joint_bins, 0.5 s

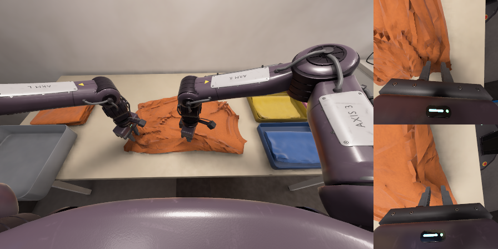R joints 98 12 -113 95 -69 5 99, 444 -24 94, 0 0 -100, -96 29 0, 26. L joints 104 51 -125 106 -64 3 31, 452 245 86, 0 -1 -100, -93 37 0, 25. Torso joints 748. Base. Head 0 55. Camera 127 -13 651, 57 1 -82, 0 -100 -1

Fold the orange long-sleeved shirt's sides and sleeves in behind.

120 101 131 104 127 130 154 60 129 128 128 129 127 128 129 59 127 128 128 128 128 128
